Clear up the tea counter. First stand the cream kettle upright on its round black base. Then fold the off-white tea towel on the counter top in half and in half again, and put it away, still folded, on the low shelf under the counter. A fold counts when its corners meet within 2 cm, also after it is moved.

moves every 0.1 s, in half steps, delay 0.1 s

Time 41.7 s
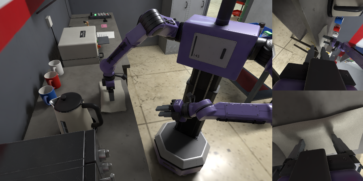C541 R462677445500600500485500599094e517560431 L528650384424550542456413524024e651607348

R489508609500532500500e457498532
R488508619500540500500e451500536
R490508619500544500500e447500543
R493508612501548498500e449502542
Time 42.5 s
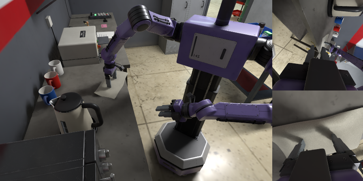C541 R460677478500600500533500595094e503560443 L528650384424550542456413524024e651607348

R494508578500552500500
R492508576500550500500
R492506571500548500500
R494494553500536500500e482506521
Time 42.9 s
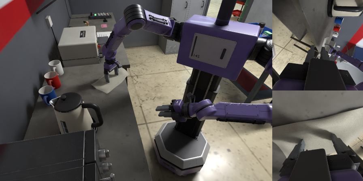C541 R459677490500600500558500582094e498560449 L528650384424550542456413524024e651607348

R498476535500522500497
R508446526494508504500
R522422527488500509496
R540426542478494515500e514420564
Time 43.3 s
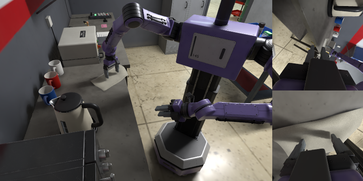C541 R459670495498600498565503576086e499555452 L527650384424550542456414525024e651607348

R553450559467490520494e498428597
R560472570462486525500
R563484573459486526495
R564484571461486527500
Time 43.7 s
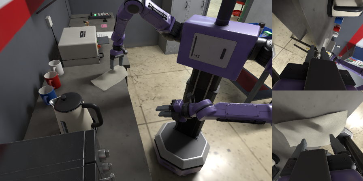C541 R469663506486596478558526577075e498544470 L528650384424550542456413524024e651607348

R567482570461486527495
R567480568460486528500e488508638
R567482568460486528496e481532627
R558494563460490528500e473556613
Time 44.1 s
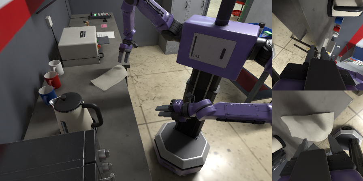C541 R480660517474585455545552572066e497544493 L528650384424550542456413524024e651607348

R548506555461494527500e469578606
R538522543459500526500e469596601
R529534531458506528500e474610599
R521548520458510528500e482620593
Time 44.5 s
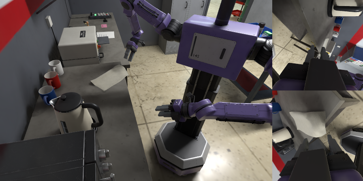C541 R487662525462568437534574558066e492558511 L528650384424550542456414525024e651607348

R514556514458512528500e493624587
R509562510459514526500e499634574
R507562509461514527500e509632565
R508558507464514523500e518626557
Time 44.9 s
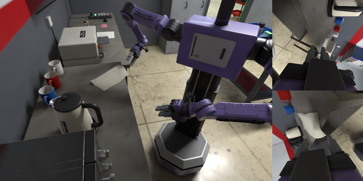C541 R489672527448544427525590537066e491580524 L528650384424550542456414525024e651606348

R508550507469512523500
R505534504478508515500
hold
L500500500
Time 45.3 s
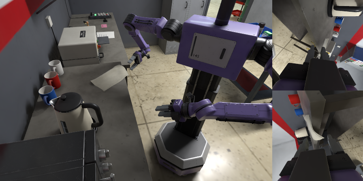C541 R490678528441528424517596522066e495594530 L528650384424550542456414525024e651607348

R501500498500502500500
hold
hold
hold
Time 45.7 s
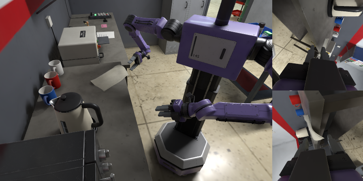C541 R490678528440527425517596522066e495595530 L528650384424550542456414525024e651607348

R490500486
R476498471
R463498453
R458498445
R457498440e484470480
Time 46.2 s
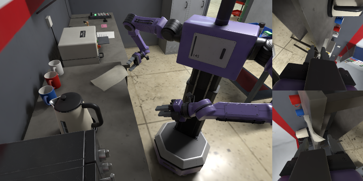C541 R486678523440527425517596522066e493591528 L528650384424550542456414525024e651607348

R458494445
R470478460
R483462477
R494452494
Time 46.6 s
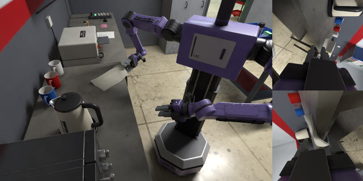C541 R479677515440528425517596522066e491585525 L528650384424550542456414525024e651607348

R502452501
R503466503
hold
hold
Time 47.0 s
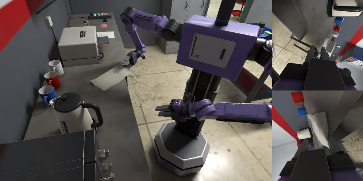C541 R479670514440528425517596522066e490580522 L528650384424550542456413525024e651607348

hold
hold
hold
R500500500500500500460
R500500500500500500460
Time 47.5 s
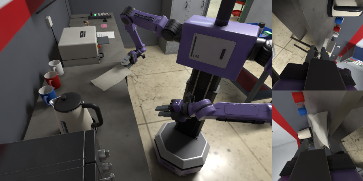C541 R479669515440528425517596522066e490580522 L528650384424550542456414525024e651607348

R500500500500500500460
R500500500500500500468
hold
hold
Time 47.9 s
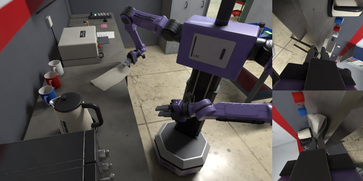C541 R479669515440528425517596522003e490580522 L528650384424550542456414525024e651607348

hold
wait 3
R496488494510500491500
R491474488520500484500
R487462483532500475500
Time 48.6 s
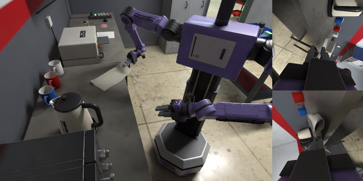C541 R479669514441530426519595524003e490576520 L528650384424550542456414525024e651607348

R488460481535498472500
R486460478538498471500
R485460478538498471500
R483462477538500471500
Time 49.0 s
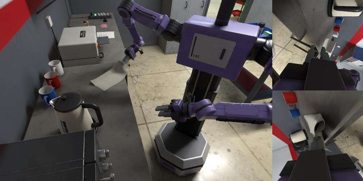C541 R476662511447553434533585542003e488561502 L528650384424550542456413524024e651607348

R481464474538500471500
R482466473537500473500e526456348
R479468469537500473500
R477472469536500470500
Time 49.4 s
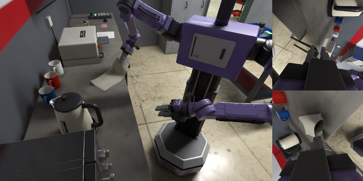C541 R473656507458574448546567558003e492552477 L528650384424550542456414525024e651607348

R475474468536500470500
R475478468538500471500
R474480465538500471500e560518371
R473484463538500471500
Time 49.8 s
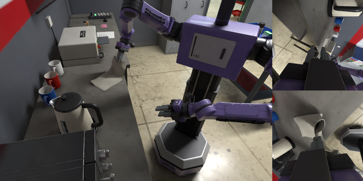C541 R469652502472589465556545570003e500551454 L528650384424550542456414525024e651607348

R473488463538500471500
R471494462537498473500
R471496462537500473500
R471500462537500473500e538554435
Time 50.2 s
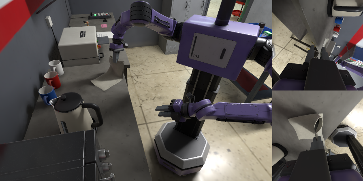C541 R465650497486598482561522576003e507556442 L528650384424550542456414524024e651606348

R469504462538500471500
R469508462538500471500
R469512462538500471500
R470518460537500473500
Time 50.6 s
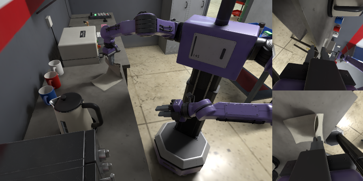C541 R459651489505600506562492578003e513567431 L528650384424550542456414524024e651607348

R471522462537500473500e495560483
R472528460537500473500e486566491
R472532460538500471500e477566500
R470536460538500471500e467570510
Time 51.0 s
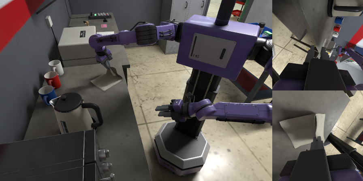C541 R454654483521594527558466574003e511577429 L528650384424550542456414525024e651607348

R469536462537500473500
R472534465534500476500
R475528470529500478500
R484518480520500486500
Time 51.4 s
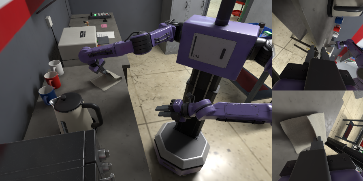C541 R449660477536582545551442564003e505587432 L528650384424550542456414525024e651607348

hold
hold
hold
hold
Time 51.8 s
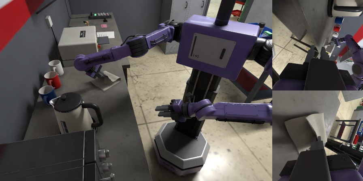C541 R448662475540577551548436560003e503589434 L528650384424550542456414525024e651607348

hold
R498500499
hold
hold
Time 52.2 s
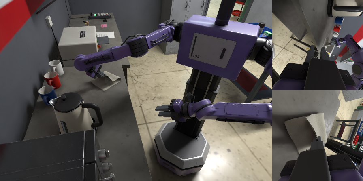C541 R447662475539577551548436560003e503589434 L528650384424550542456414525024e651607348

hold
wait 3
R491504488506502494500
R481510476510502491500
R470526464
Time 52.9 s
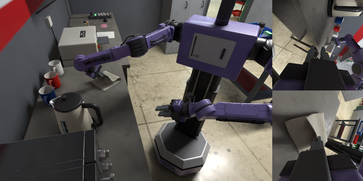C541 R446662473542575552547433558003e501591436 L528650384424550542456413524024e651607348

R467540461503500497500
R470544464499500502500
R476540471497500503500
R486526480
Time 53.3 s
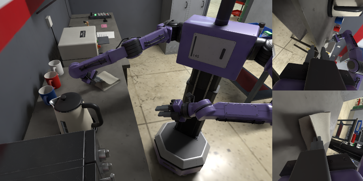C541 R441669467542573553546432557003e496596443 L528650384424550542456414525024e651607348

hold
hold
hold
hold
hold
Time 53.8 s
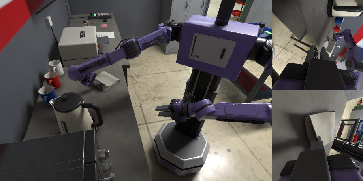C541 R440671466542574552546433558003e495598444 L528650384424550542456414525024e651607348

R500492500500500500515
R499486497497500501518
R490482486494500506500
R480484474485500512506
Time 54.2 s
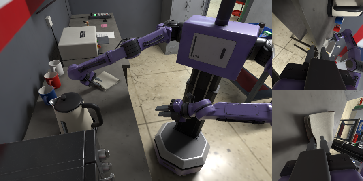C541 R440669466541575551547434559021e495596444 L528650384424550542456414525024e651607348

R471482462481504519500e503476492
R473482461475510523506e510468484
R486480474476520526500
R503480492480528527505
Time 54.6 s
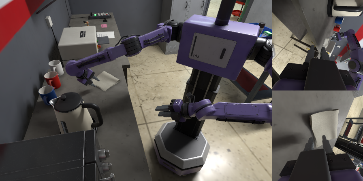C541 R436666460534585540557447563033e496591441 L528650384424550542456414525024e651606348

R516480510484532526500
R521480518486536527506
R524480521487536525500
R524480521487538525506
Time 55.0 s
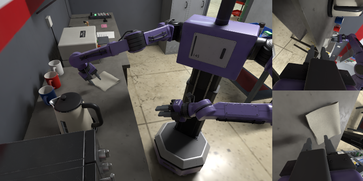C541 R439663462527593526575463554044e502583436 L528650384424550542456413524024e651606348

R524480521486538523500
R524480521486538523505e532460482
R524480523486536523500e531464483
R522480522487536525506e531466483
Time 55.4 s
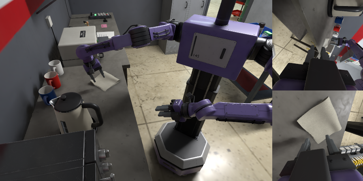C541 R443660465518597513590478539055e507576432 L528650384424550542456414524024e651607348

R522478522487536525500e532462486
R522478522488538523505e529464489
R522480521488534521500e526468492
R519482519489532519500e524472493
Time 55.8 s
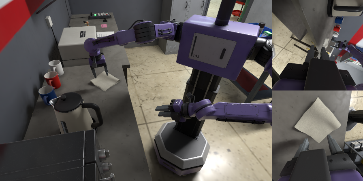C541 R446657469506600504598494520066e512570430 L528650384424550542456413524024e651607348

R512488513
R506492506495512507500
hold
hold
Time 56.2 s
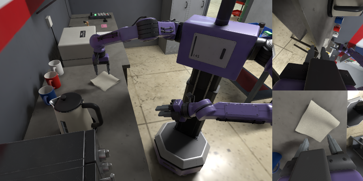C541 R448655470500600500599500511066e514567430 L528650384424550542456413525024e651607348

hold
R501520504
R502540507500502500500
R500572511500506500500e478540501
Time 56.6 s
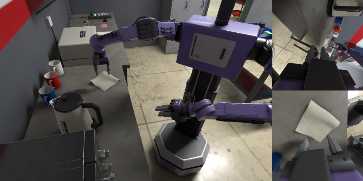C541 R448657471500600500599500510066e513568430 L528650384424550542456413525024e651607348

R500592513500508500500e474554501
R500594513500508500500
R499580510
R500560506
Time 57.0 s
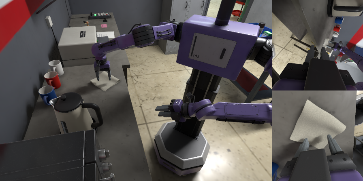C541 R448672473500600500600500506066e508577431 L528650384424550542456414525024e651607348

R501542503
R502524501
hold
hold
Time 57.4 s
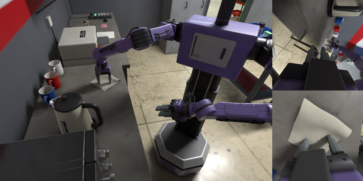C541 R448676473500600500600500506065e507579432 L528650384424550542456413525024e651606348

R500510500
hold
hold
R507510511500486500500
R513510524501472498500e498512499
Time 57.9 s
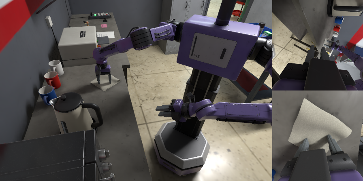C541 R448676473500600500600500507066e507579432 L528650384424550542456413524024e651607348

R520510534501460498500e498514499
R521510541503454499500e498514499
R521510541502452501500e498514499
R521510541502450501500
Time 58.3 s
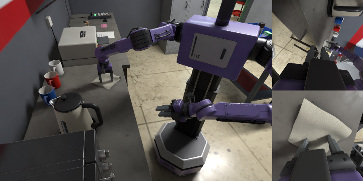C541 R451676478500600500595500531066e506580432 L528650384424550542456413524024e651607348

R521510541500450500500
R520510539501448498500
R520510539501450498500e496518501
R520508539502450501500
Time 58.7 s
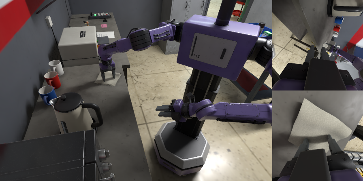C541 R454676484500600499583500556066e505581432 L528650384424550542456413524024e651607348

R520508539502450501500
R520508539502450501500
R518508538501448498500
R518508538501448498500e492522506
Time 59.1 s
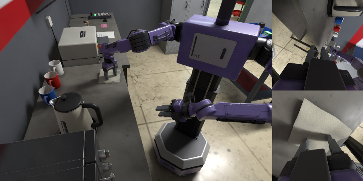C541 R458676490500600500564500577065e505583433 L528650384424550542456413524024e651606348

R519508536500448500500
R519508536500450500500
R521508537500450500500
R518508538500450500500e492526506
